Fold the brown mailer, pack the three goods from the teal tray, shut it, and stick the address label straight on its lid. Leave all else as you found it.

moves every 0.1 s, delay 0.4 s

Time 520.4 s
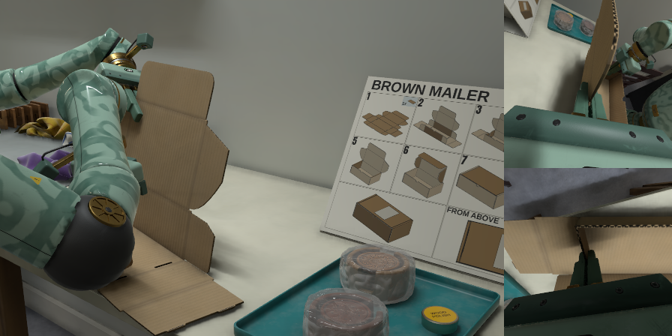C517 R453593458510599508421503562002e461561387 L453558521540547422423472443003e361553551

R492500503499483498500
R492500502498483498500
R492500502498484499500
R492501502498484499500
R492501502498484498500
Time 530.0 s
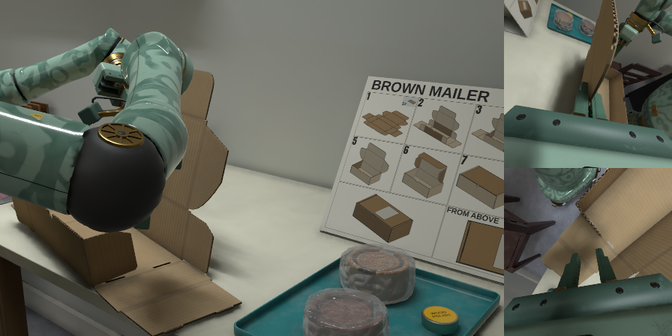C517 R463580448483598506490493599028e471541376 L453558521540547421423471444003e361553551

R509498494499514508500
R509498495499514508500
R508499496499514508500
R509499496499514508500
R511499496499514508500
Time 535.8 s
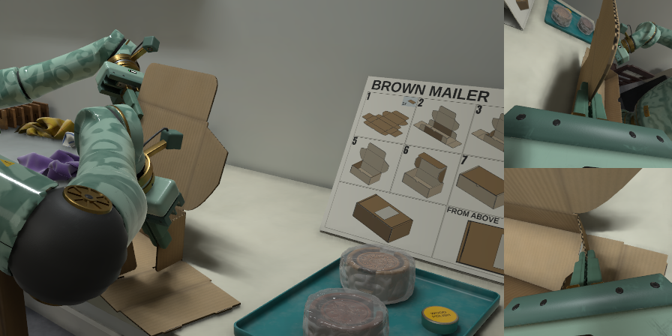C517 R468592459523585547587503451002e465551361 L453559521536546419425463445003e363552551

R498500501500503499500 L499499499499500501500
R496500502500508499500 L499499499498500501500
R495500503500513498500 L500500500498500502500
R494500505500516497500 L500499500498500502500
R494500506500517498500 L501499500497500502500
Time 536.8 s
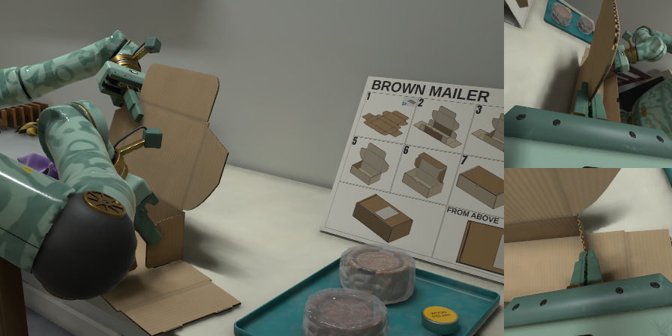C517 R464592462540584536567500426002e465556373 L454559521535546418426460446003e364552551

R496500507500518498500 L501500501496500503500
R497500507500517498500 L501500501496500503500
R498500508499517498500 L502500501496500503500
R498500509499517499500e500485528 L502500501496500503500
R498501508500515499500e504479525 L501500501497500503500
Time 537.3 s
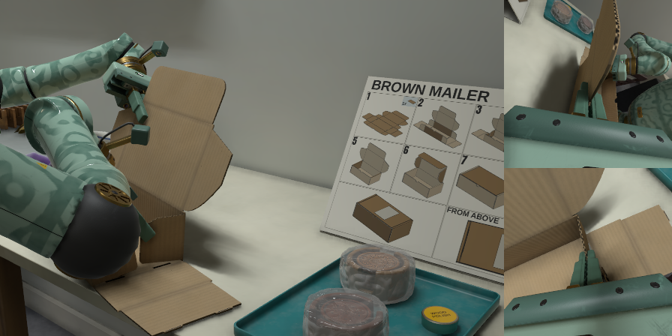C517 R462592466552584516535497406002e462559392 L455560522533544416428454448003e367551551

R495501509500512499500e510456527 L501500501497500503500
R495503507500512500500e513420536 L501500501496500503500
R498503505499513500500e502397544 L502500500497499503500
R501502503499513500500e484411543 L502500500497499502500
R503501504499515499500e473440538
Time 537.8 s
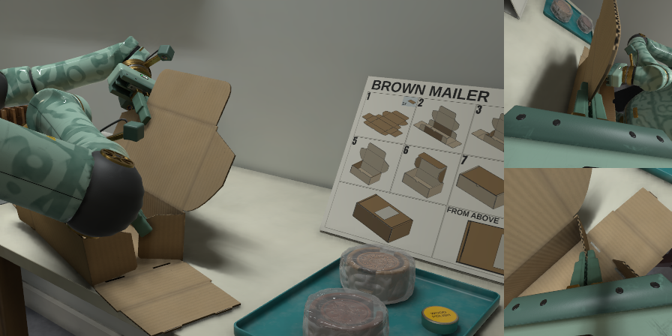C517 R461592471555583499507495400002e461553405 L456561523531543415430450449003e369550550

R503501505499517499500e469463534 L501498499498499501500
R503501506499516498500e473481528 L500498500
R503501506499515498500e478493522
R502501505499512499500
R502501504499509499500e488502511
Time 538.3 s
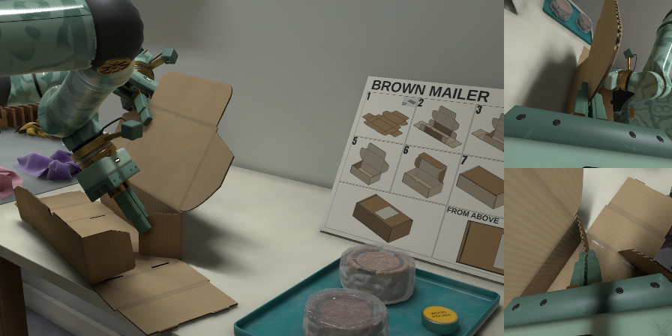C517 R461593474554583484481494402002e458511426 L457561524529542414432446451003e370549549

R501501502499506499500
hold
R499501499
hold
hold
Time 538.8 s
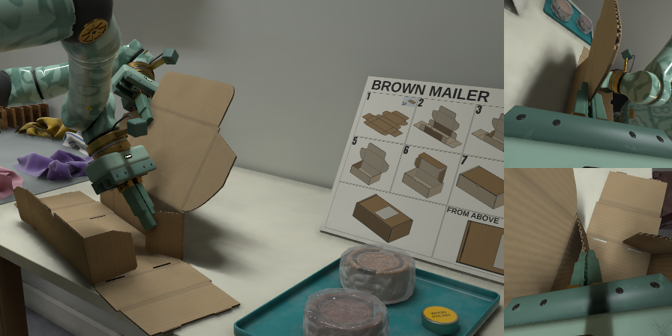C517 R462593478548582469456493411002e448506436 L457561523530541414432446450003e370549549

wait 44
R499500498500499499500
R499500497500496499500 L500499500
R498500495500492500500e508500493
R498500493500487500500e514501487
R498499491500484500500
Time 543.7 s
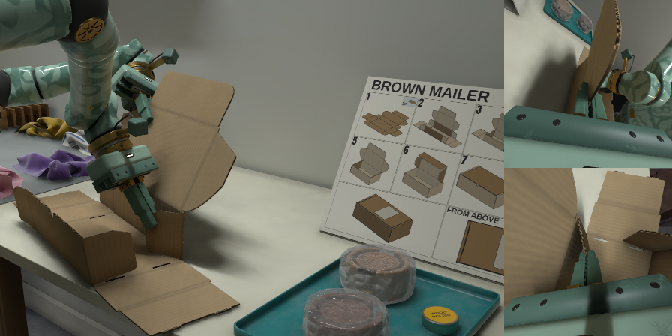C517 R462593478548582469454493411002e447505437 L457561524530541414432446451003e370549549

R498499491500483500500 L498498499500500499500
R498499492500483501500 L496497498502500498500
R499499492500483501500 L494496497503500496500
R499499491501483501500 L493496495504500495500
R499499491501483500500 L493496495504500495500
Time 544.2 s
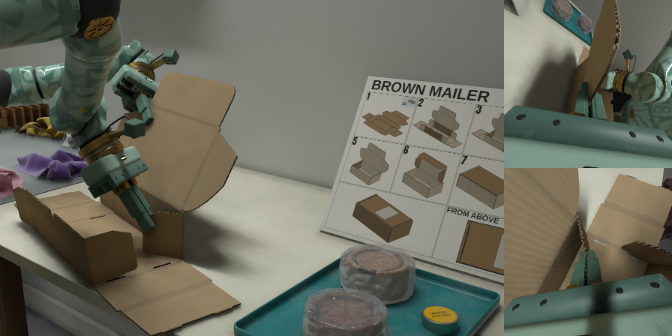C517 R462593475554582482477494403002e453503430 L457561523530541414432447450003e370549549

R499499492501483500500 L494496496504501494500
R500499492500483501500 L494496496504501494500
R501499492500483501515 L494496496504500494500
R501499492501483501505 L493497495504500494500
R501499492501484501504 L492497495505500494500
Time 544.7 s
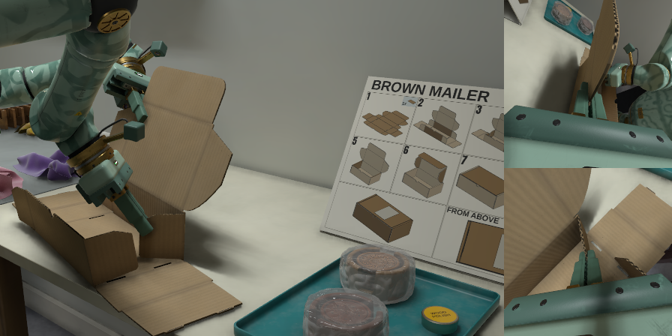C517 R461592471555583500507495400002e459502422 L455559521535544417427457446003e365551551

R502500492501484501500 L492497495505501494500
R503501492501484501505 L493498495504501494500
R504500492501485501500 L495498495504501495500
R503500493500486501504 L495498495504500495500
R502499495500489500500 L496498496504500496500
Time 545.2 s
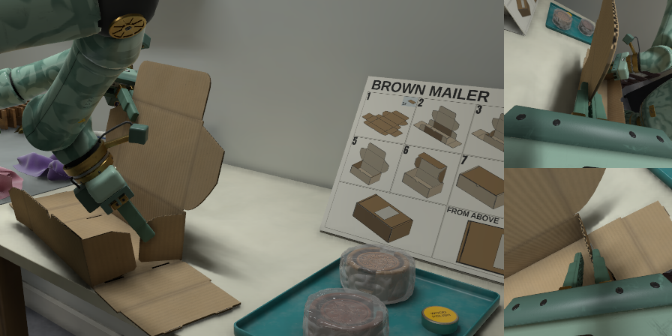C517 R462592466550584519539497408017e466502409 L451557519540547422423471443003e359553552

R502499497501493500500 L497499498502500497500
R501499498501496500500 L498500499
L499500499501500500500
L499499500
hold
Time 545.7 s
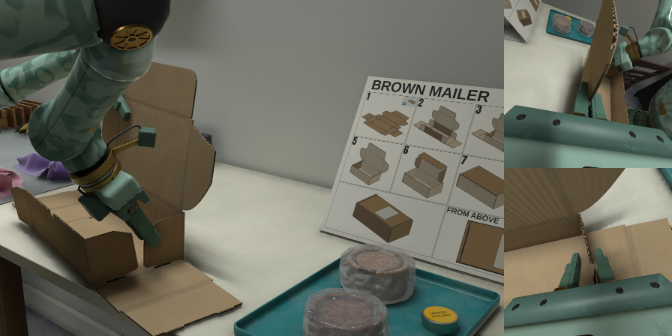C517 R463592463543585532561499421026e471504396 L449556517544549425421482442003e355555552

Re502504497
Re505519488
R500500500e507535480
Re506542478
R500500499500500500500e503544479
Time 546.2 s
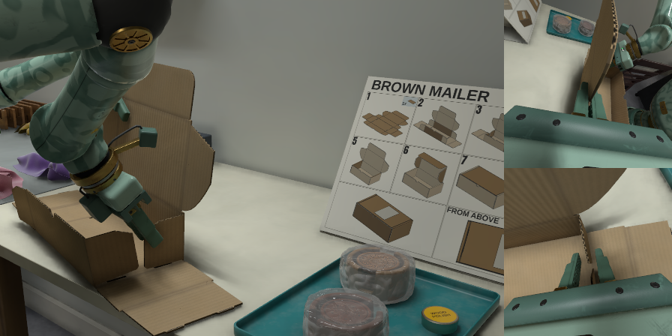C517 R464592463542584533563499422026e472504394 L449557517544549425420483442003e354555552

Re499544482
Re496545484
Re493544486
Re490544489
Re487543491
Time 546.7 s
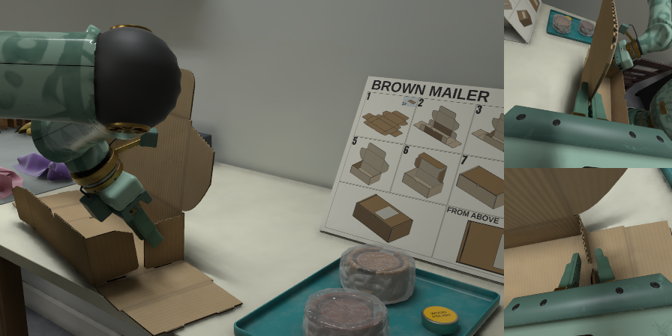C517 R464592463542585533563499422026e474521385 L449557517544549425420483442003e354555552

Re483543493
Re480542496
Re477542498
Re475541501
Re471540503
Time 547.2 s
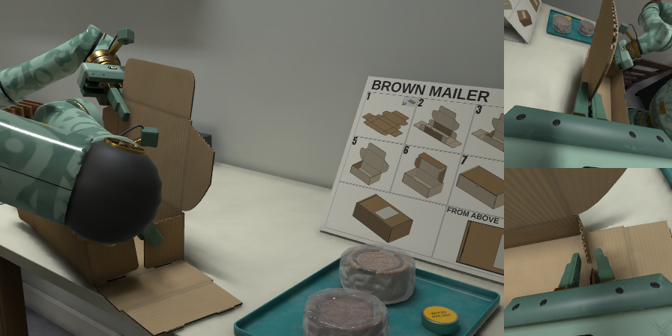C517 R464592463542585533563499422026e470545377 L449557517544549425420483442003e354555552

Re468539506
Re464537509
Re462534512
R497493498e471523511
R493485495
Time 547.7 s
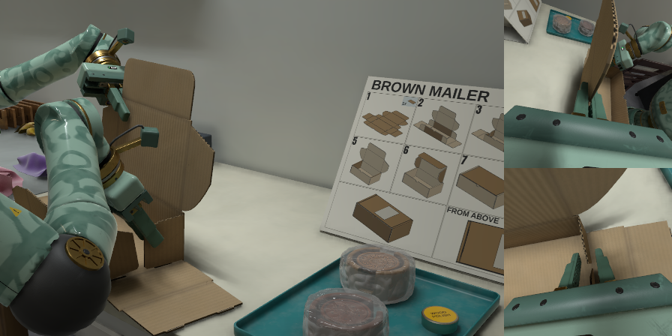C517 R464592463541585533563499422026e457567376 L449557517544549425420483442003e354555552

R490478489501500501500
R489474483503500503500
R492478479507500506500
R498487476510499509500
R502493473511499511500e493502461
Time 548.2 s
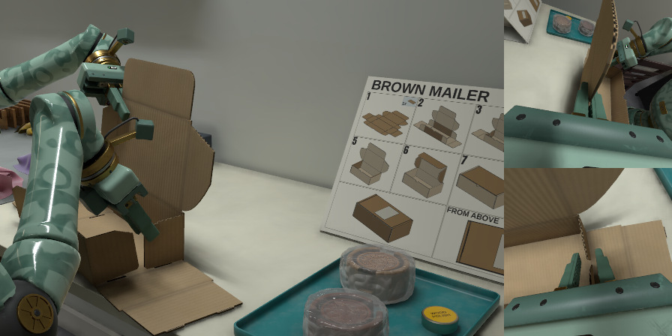C517 R462588461541585533563500422026e442581381 L449557517544549425420483442003e354555552

R503494473512499511500
R500498500500500500500
hold
R500499499
hold
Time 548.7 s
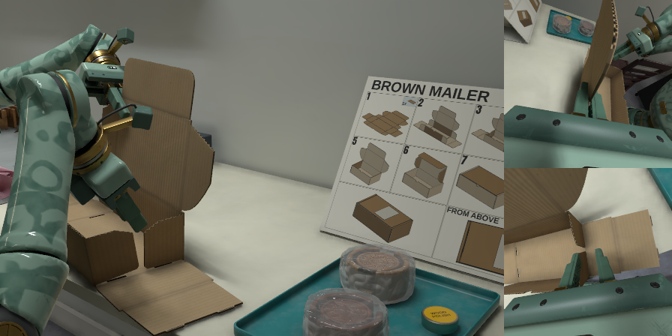C517 R460580450532584544563516424026e441582371 L449557517544549425420483442003e354555552

hold
hold
Re513488490
Re528474480
R500499500e532466479
Re531463481
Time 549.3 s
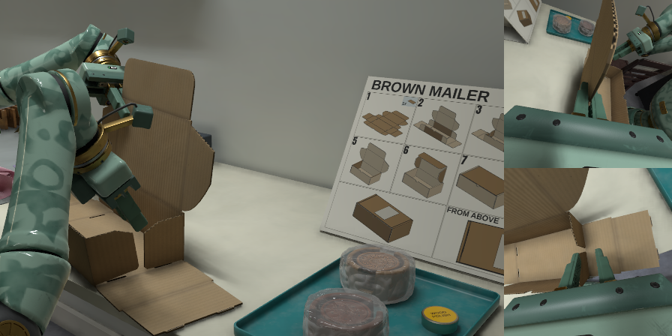C517 R460580450532584544562516424026e442581371 L449557517544549425420483442003e354555552

Re528462484
Re525462487
Re522462489
Re520462492
Re518461494
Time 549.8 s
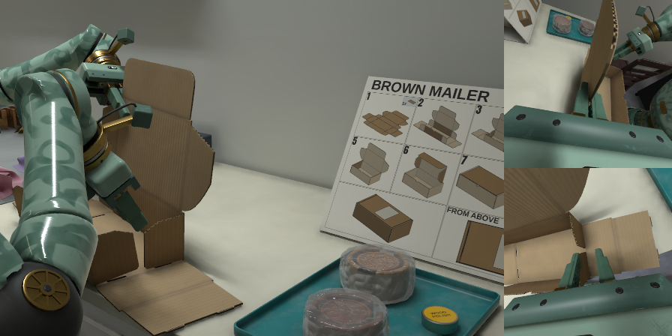C517 R460580450533584543562515423026e457564361 L449557517544549425420483442003e354555552

Re515462496
Re513463499
Re511463501
Re508468501
R500499499
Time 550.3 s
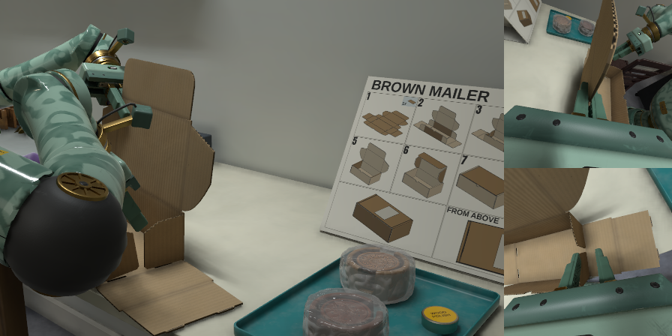C517 R460580450532584544562516423026e466547358 L449557517544549425420483442003e354555552

hold
hold
R500500499501500500505
R501500494501499503500
R503500487502499506500
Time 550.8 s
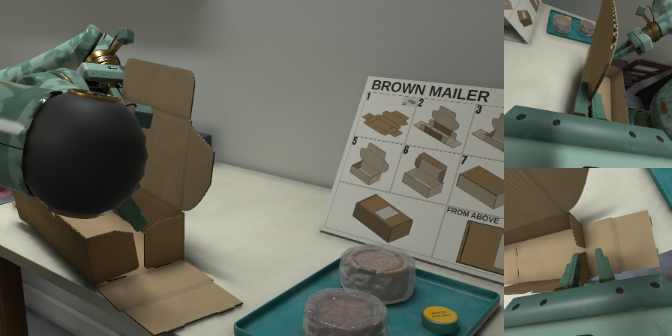C517 R460580450532584544562516424026e471531358 L449557517544549425420483442003e354555552

R505501480503498509500
R506502474504497512503
R508501472505497513500
R509501472505497513503
R508501473505497513500
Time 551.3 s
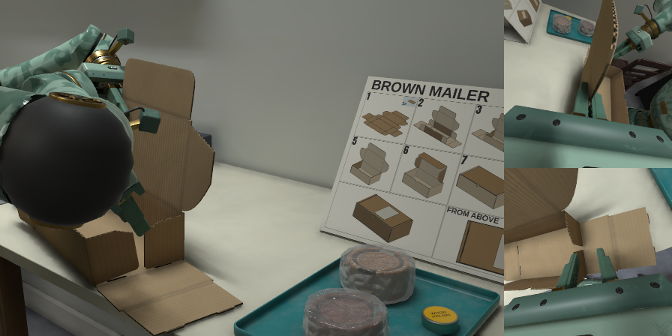C517 R462580445524585547562524425031e467530349 L449557517544549425420483442003e354555552

R508501472505497513503
R508504473505497512500
R507508475505497512500
R507517478505497513500
R507525480505497513500
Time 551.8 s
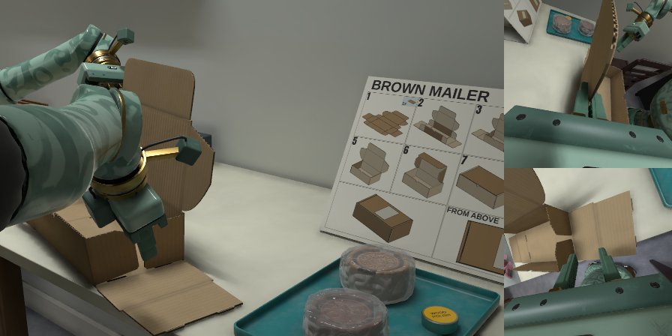C517 R466581431502584555558544431040e457527331 L449557517544549425420483442003e354555552

R507528483504497511500
R506526486503497510505
R504520489503498508500
R503514491502498505497
R502507495501499502500
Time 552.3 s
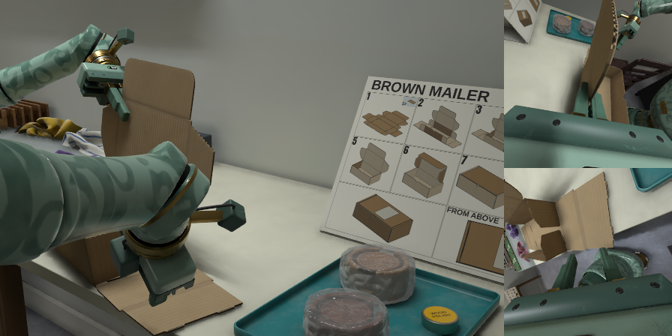C517 R471590418480576562548563439040e450526322 L449557517544549425420483442003e354555552

R500502498500500501500
hold
hold
hold
hold
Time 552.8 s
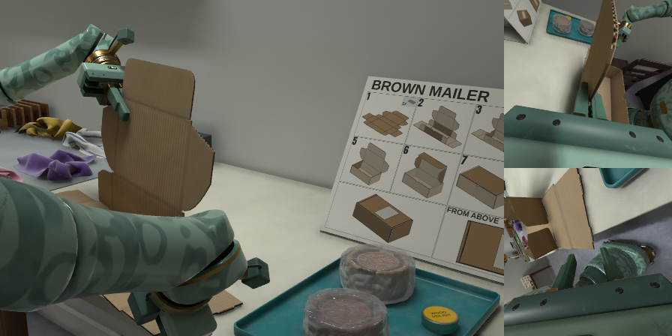C517 R473598414470570565543570443042e451531324 L449557517544549425420483442003e354555552

R497506506
R495512511
R495513513500499500500
R494511513e508505509
R493511513
R493510512
